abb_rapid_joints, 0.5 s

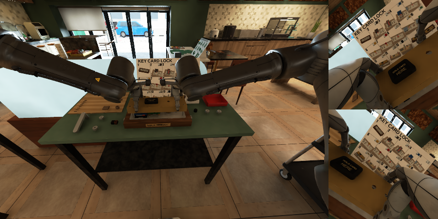R joints 104 58 -95 125 64 -71 98, 623 -91 112, 0 0 -100, 100 -1 0, 90, tips 10 -2 134, 26 104 136, 7 104 136, -11 47 61. L joints 118 57 -113 126 65 -58 102, 625 101 113, 0 0 -100, -100 0 0, 92, tips 10 3 134, 26 -108 136, 7 -103 136, -11 -47 60. Torso joints 531. Base. Camera 143 -6 442, 79 -4 -62, -6 -100 0
T_ROB_R: MoveAbsJ [104.4,57.5,-94.7,125.3,63.9,-71.1,97.8], vmax, fine, tool0;
T_ROB_R: g_MoveTo 89.9;
T_ROB_R: Set_thumb [10.0,-1.8,133.8];
T_ROB_R: Set_index [26.4,104.5,135.8];
T_ROB_R: Set_middle [7.1,104.1,135.7];
T_ROB_R: Set_ring [-10.9,46.7,60.5];
T_ROB_L: MoveAbsJ [118.1,57.3,-112.8,125.6,64.6,-57.9,102.0], vmax, fine, tool0;
T_ROB_L: g_MoveTo 91.8;
T_ROB_L: Set_thumb [9.9,2.7,133.9];
T_ROB_L: Set_index [25.6,-107.6,136.4];
T_ROB_L: Set_middle [6.6,-103.1,135.7];
T_ROB_L: Set_ring [-10.6,-46.8,60.3];
Set_torso [531.2];
Set_base [0.0,0.0,0.0];

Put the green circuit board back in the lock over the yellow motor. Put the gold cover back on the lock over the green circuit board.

T_ROB_R: MoveAbsJ [104.0,57.6,-94.8,125.4,63.2,-70.8,97.8], vmax, fine, tool0;
T_ROB_R: g_MoveTo 74.8;
T_ROB_R: Set_thumb [7.0,20.4,134.0];
T_ROB_R: Set_index [25.8,95.5,137.7];
T_ROB_R: Set_middle [6.7,92.3,135.5];
T_ROB_R: Set_ring [-10.9,46.8,60.5];
T_ROB_L: MoveAbsJ [117.9,57.3,-112.7,125.4,64.9,-57.5,101.3], vmax, fine, tool0;
T_ROB_L: g_MoveTo 76.8;
T_ROB_L: Set_thumb [7.9,-20.4,134.9];
T_ROB_L: Set_index [24.8,-100.1,138.3];
T_ROB_L: Set_middle [6.4,-89.2,134.9];
T_ROB_L: Set_ring [-10.6,-46.9,60.3];
